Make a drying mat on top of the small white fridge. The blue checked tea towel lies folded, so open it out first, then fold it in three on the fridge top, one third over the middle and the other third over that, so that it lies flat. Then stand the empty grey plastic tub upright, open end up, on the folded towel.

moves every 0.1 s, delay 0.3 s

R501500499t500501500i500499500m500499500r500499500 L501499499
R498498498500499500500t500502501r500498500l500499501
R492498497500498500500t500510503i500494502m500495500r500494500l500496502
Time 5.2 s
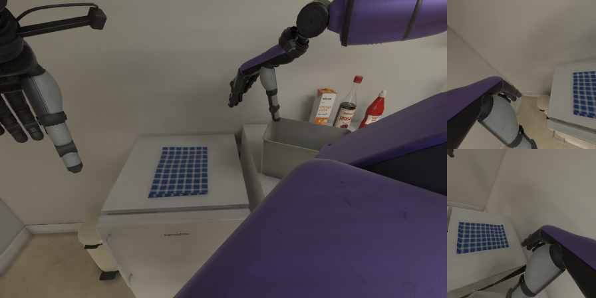C535 R528580432500600500425500566168t526482716i537682718m507683719r478684713l451681680e658497342 L404565346500600500575500434168t526518716i537318718m507317719r478316713l451319680e352513232 E451534

R485497495500497500500t500505501i500496501m500495500l500497502
R477496492500496500500t500501500m500501500r500495500l500497502
R472496489501495500500t500506502i500496501m500500501r500496500l500497502
R468496487501493501500t500502500i500506498m500495500r500496500l501500500
R467497487501492501500t500507499i500499497m500489499r500495500l500496502e476508540
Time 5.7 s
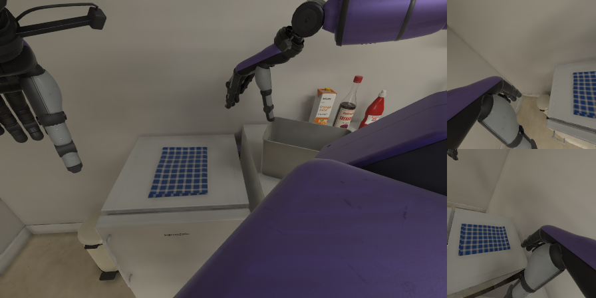C535 R523580431500600499423500564162t526488718i537673721m507678719r478678713l451677682e657498345 L404565346500600500575500434168t526518716i537318718m507317719r478316713l451319680e352513232 E451534

R467498487500492502500t500506498m500489499r500494500l500494503
R467499486500493502500t500509499i500496498m500488500r500489500l500492504
R466499486500493503500t500505500i500492499m500494500r500494500l501491504e474509538
R466499485500492503500t500506500i500488500m500494500r500490500l501490504
R467499484500492504500t500507500i500490500m500494500r500494500l500496502
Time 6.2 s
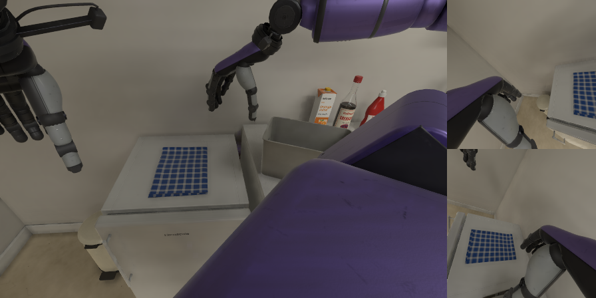C535 R503578424503600500415502553141t526499717i536668719m507666719r478667713l451669686e647499361 L404565346500600500575500434168t526518716i537318718m507317719r478316713l451319680e352513232 E451534

R469502484500492504500t500511500i500495500m500488500r500489500l500496502e473503528
R470504483500492505500t500506500i500494500m500494500r500494500l500494502
R469507482500492505500t500510500i500490500m500490500r500490500l500490501 L501499498
R469511481500492505500t500506500i500496500m500498500r500495500l500494501
R469516480500491504500t500515500i500494500m500496500r500495500l500496500
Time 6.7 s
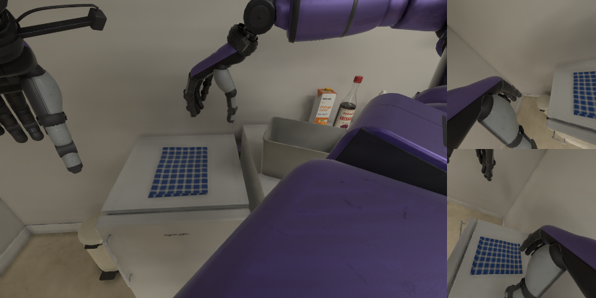C535 R485580417504600500408503540115t526511718i536653719m507653719r478653713l452657691e634498373 L404565346500600500575500434168t526518716i537318718m507317719r478316713l451319680e352513232 E451534

R469519479499491504500t500504500i500494500m500494500r500494500l500495500e465494521
R470520479499492505500t500509500i500488500m500488500r500488500l500489500
R472520480500492505500t500503500i501494500m500488500r500495500l500490499
R474521481500492505500t500510500i501490500m500488500r500495500l500491500
R474523482499492505500t500506500i500496500m500499500r500495500l500497500
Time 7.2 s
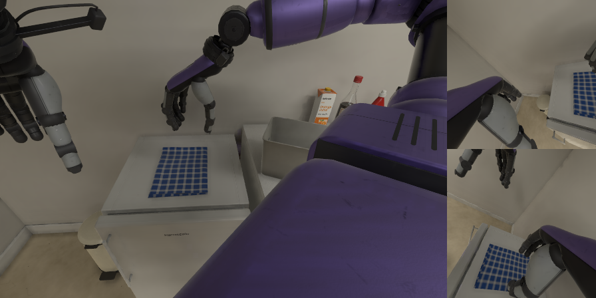C535 R468588406504600500403504524091t526524718i536640719m507642719r478641713l452644692e619492381 L404565345500600500575500434168t526518716i537318718m507317719r478316713l451319680e352513232 E451534

R475525484499493505500t501514498i499491499m500499499r500493500l500497500
R477526486499493505500t500503500i500495500m500495500r500494500l500496500
R480526487499494505500t499501500i500496500m500490500r500495500l500496500
R482526489500495504500t499500501i500497501m500496501r500495500l500495500
R483527490500495504500i500496500m500496500r500495500l500496500
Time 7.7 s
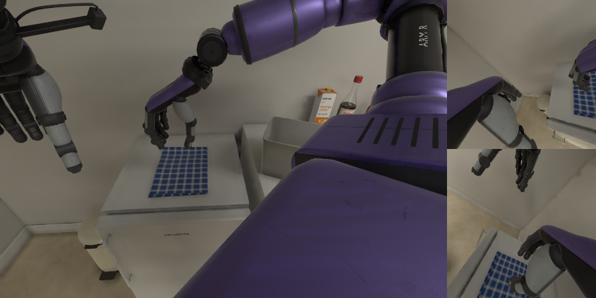C535 R454600399504600500401504511067t527538717i536629719m507634718r478632713l452635691e606489387 L404565345500600500575500434168t526518716i537318718m507317719r478316713l451319680e352513232 E451534

R483529490500495504500t500503500i500495500m500496500r500495500l500496500e464509517
R486532493500496504500t500504500i500496500m500495500r500495500l500496500
R488534495500496504500t500504500i500496500m500496500l500496500
R490533495499496503500t500504500
R491531495500497503500t500503500i500497500
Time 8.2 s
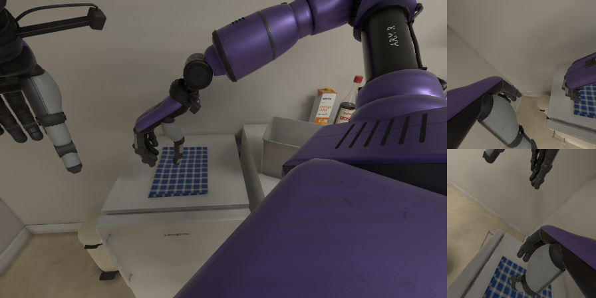C535 R444615394503600500400503500058t526539717i537623719m507623719r478624713l452628691e590490393 L404565345500600500575500434168t526518716i537318718m507317719r478316713l451319680e352513232 E451534

R494525496500498503500t501510498i500494499m500497499
R497518496t500502500i500499500m500499500
R500510498t499498500i500503500m500500501e483507506
R502504499t499495501
Rm500501500 L501499499
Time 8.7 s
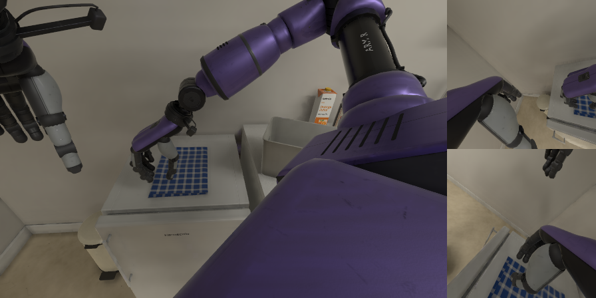C535 R438632392502600499400502494043t527548717i537616719m507619718r478621713l452625691e577496399 L404565345500600500575500434168t526518716i537318718m507317719r478316713l451319680e352513232 E451534

hold
hold
hold
hold
R501499498
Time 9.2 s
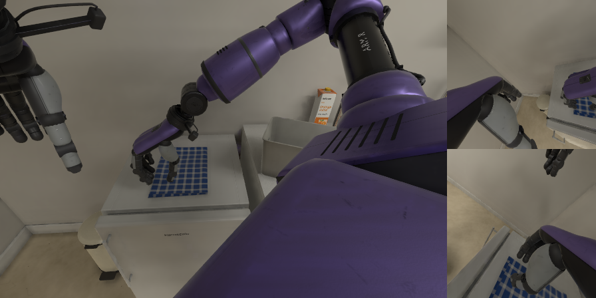C535 R438633392500600499400500494050t526544718i537620719m507620719r478621713l452625691e576495399 L404565345500600500575500434168t526518716i537318718m507317719r478316713l451319680e352513232 E451534

hold
R501499498
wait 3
R502502498
R502504498
R502505499
R502505499501500501500
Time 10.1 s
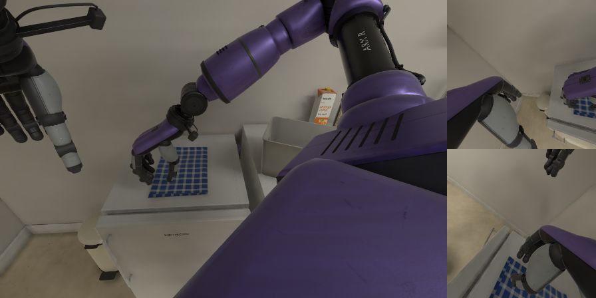C535 R439634391500600499400500494050t526544718i537620719m507620719r478621713l452625691e576494399 L404565345500600500575500434168t526518716i537318718m507317719r478316713l451319680e352513232 E451534

R502505498
R502505498
R502505499500500500500
R501505499
R501505499
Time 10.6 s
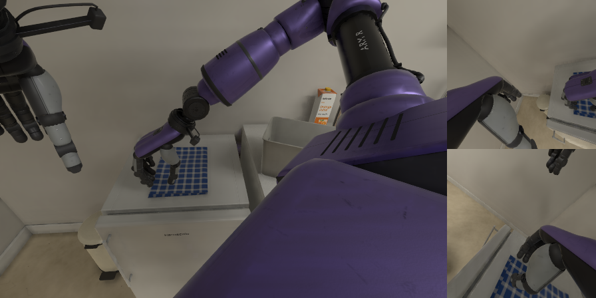C535 R439637391499600500400499494050t526544718i537620719m507620719r478621713l452625691e574494399 L404565346500600500575500434168t526518716i537318718m507317719r478316713l451319680e352513232 E451534

R501505499500500501500
R501505498
R502506499
R502506498
R501505498
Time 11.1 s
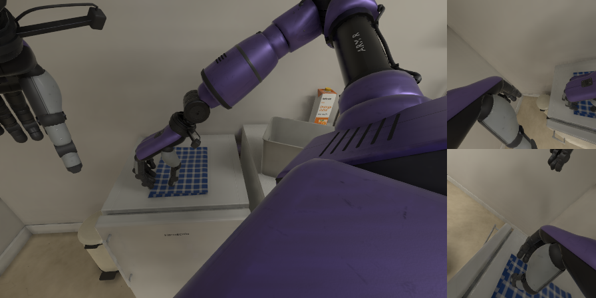C535 R439640392499600500400498493050t526544718i537620719m507620719r478621713l452625691e574495399 L404565346500600500575500434168t526518716i537318718m507317719r478316713l451319680e352513232 E451534

R501504498
R502505498
R502506498501500501500e490514508
R501506498
R501505497e495520511
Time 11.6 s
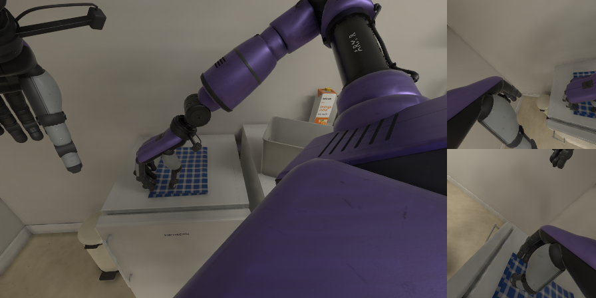C535 R439643392498600499400498493050t526544718i537620719m507620719r478621713l452625691e572495400 L404565345500600500575500434168t526518716i537318718m507317719r478316713l451319680e352513232 E451534

R501504497
hold
R501499497
hold
R501500498 L501499499
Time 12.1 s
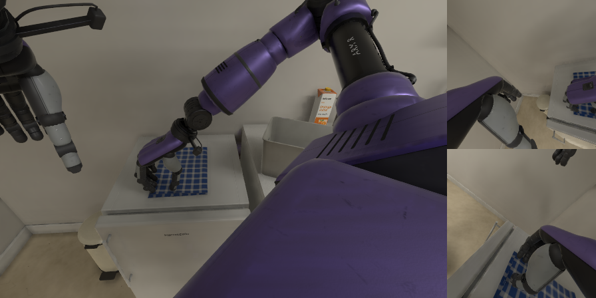C535 R439645392498600500400498493050t526544717i537620719m507620719r478621713l452625691e572498401 L404565346500600500575500434168t526518716i537318718m507317719r478316713l451319680e352513232 E451534

hold
Rt501500500
hold
Rt500503500i500499500r500494500l500495500
R502501498t501511498i500495499m500497499
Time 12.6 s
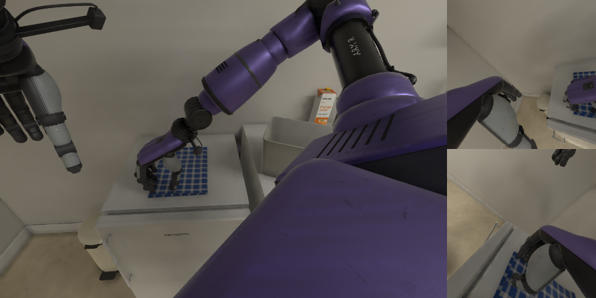C535 R439645392498600500400498493050t526544717i537620719m507620719r478621713l452625691e573498401 L404565345500600500575500434168t526518716i537318718m507317719r478316713l451319680e352513232 E451534

Rt501519496i500491498m500495499l500496500
R501500498t501519496i500490498m500494499r500498500l500498500
Rt501509498i500495499r500498500l500497500
R501500497t499484504i500507502m500503501r500504500l500503500
R501501497t499483504i500506502m500502501r500503500l500502500
R501502498
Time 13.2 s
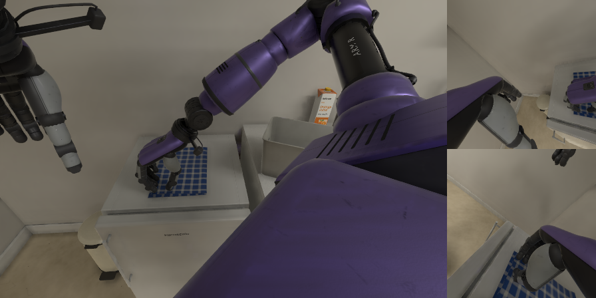C535 R439645392497600500400497493022t527564714i537610717m507614718r479615713l452619691e573498401 L404565345500600500575500434168t526518716i537318718m507317719r478316713l451319680e352513232 E451534

R501502498t500499500i500501500m500501500r500495500l500496500
Rt500505499i500499500m499500500
Rt500511498i500496499m500498500
R502501498t501516496i500492498m500496499
Rt502520494i500489497m500495498l500499500
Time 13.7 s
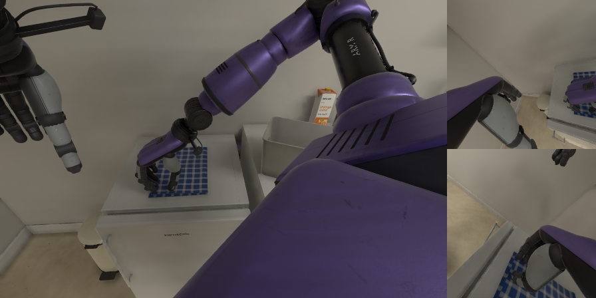C535 R439645392498600500400498493038t527551717i537615719m507616719r478615713l451618691e572498401 L404565345500600500575500434168t526518716i537318718m507317719r478316713l451319680e352513232 E451534

Rt501514496m500495498r500498500l500498500
Rt500504500i500497500m500497500l500498500
Rt499496502i500501501m500499501r500497500l500497500
R501501497t499493503i500502501r500497500l500497500
R501502497500500500500t499492503i500503501m500500501r500497500l500497500
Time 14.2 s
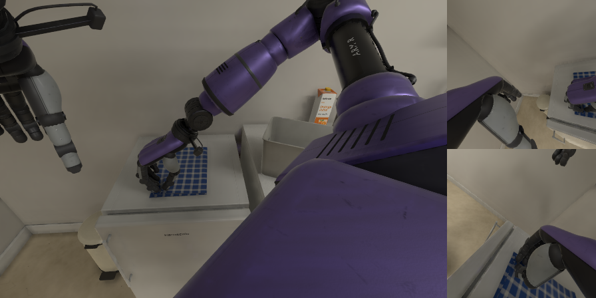C535 R439645392497600500400497493008t528573711i537604716m507611717r479612713l451616691e573498401 L404565345500600500575500434168t526518716i537318718m507317719r478316713l451319680e352513232 E451534

Rt499492503i500504502m500501501
Rt500492503r500498500l501498500
R501502498r500499500
Rt500493502i500502501r500502500l500501500
R502502498t499492502m500499501l500503500
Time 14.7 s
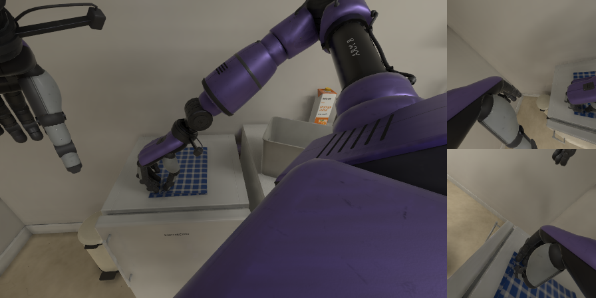C535 R439645392497600500400497493016t527566715i537607718m507610718r479608713l451611691e572499401 L404565345500600500575500434168t526518716i537318718m507317719r478316713l451319680e352513232 E451534

Rt499491502r500503500
R502501498t500495501m500501500r500498500l500498500
Rt500502500i500498500m500500499r500496500l500496500
R502502498t501507499i500496499m500499500
Rt501511497i500494498m500497499
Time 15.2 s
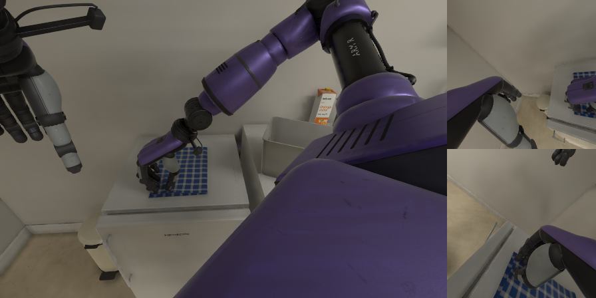C535 R439645392497600500400497493023t526560716i537609719m507609719r479610713l452613691e573499401 L404565345500600500575500434168t526518716i537318718m507317719r478316713l451319680e352513232 E451534

Rt501515496i500492498m500496499l500499500
R501500498t501513496i500493498m500496499r500499500
Rt501507498l500499500
Rt500501500i500498500r500498500l500498500
R501500497t500497501i500500501r500498500
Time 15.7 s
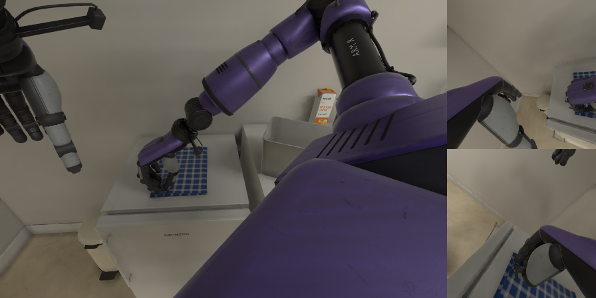C535 R439645392497600500400497493008t527571714i537603718m507607718r479606713l452609691e573499401 L404565345500600500575500434168t526518716i537318718m507317719r478316713l451319680e352513232 E451534

Rt499495502i500501501m500501501r500498500l500498500
Rt499493503i500502501r500498500
Rt499493503i500502501l500499500
Rl500499500
Rr500499500l500498500
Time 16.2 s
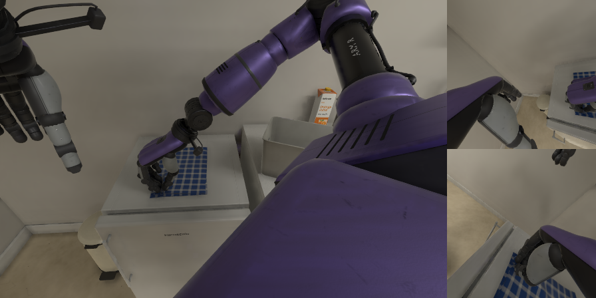C535 R439645392497600500400497493004t527572714i537600718m507605718r479603713l452606691e573499401 L404565345500600500575500434168t526518716i537318718m507317719r478316713l451319680e352513232 E451534

Rt500497501r500498500
Rt500497501m500500501
Rt500496501m500499501r499500500l500501500
Ri500499501m500497501
Rt500496501i500502501m500499500l501500500
Rt501506499i500498499m500498499r500499500l500498500
Rt501514496i500493497m500496498r500498500
Rt502520494i499490497m500495498
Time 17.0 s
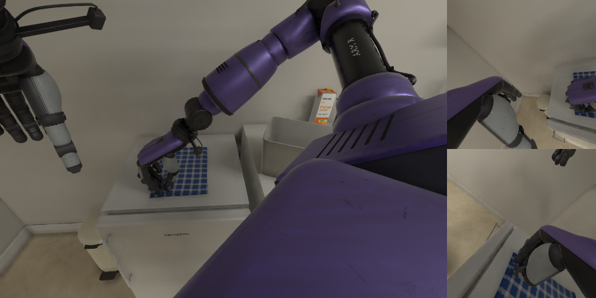C535 R439645392497600500400497493011t526566717i537602719m507604719r478600713l452605691e573499401 L404565345500600500575500434168t526518716i537318718m507317719r478316713l451319680e352513232 E451534

R501501498t502521492i499489497m500494498l500499500
Rt503520492i499488496r500499500
Rt503518493m500496499r500498500l500498500
R501501498t503518493
Rt503520492i499486495
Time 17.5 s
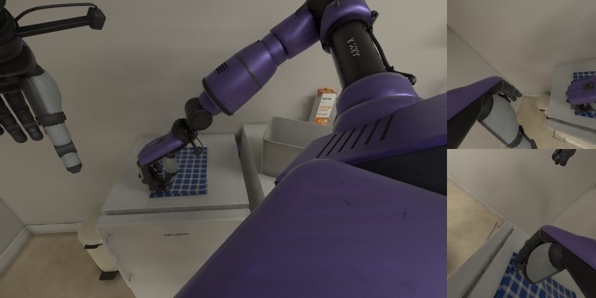C535 R439645392497600500400497493000t527576714i536599718m507599717r478599713l452602691e573499401 L404565345500600500575500434168t526518716i537318718m507317719r478316713l451319680e352513232 E451534

Rm501496498
Ri499485495l500499500
Rt503520492
hold
Rt503521492r500499500
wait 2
R501499498m500496499
R501497498
R501494498i499484494l500499500
R501491499t503521491m500495498r500499500
R501489499
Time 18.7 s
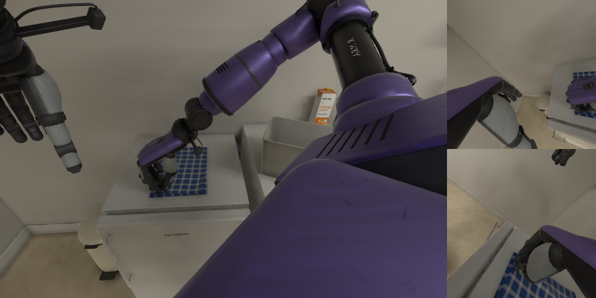C535 R439645392497600500400497493000t527577715i536599719m507597717r478596713l451600691e573499401 L404565345500600500575500434168t526518716i537318718m507317719r478316713l451319680e352513232 E451534

R502489499500500499500
R502489499
R502489500500501499500
R503489501
R504490502501501499500
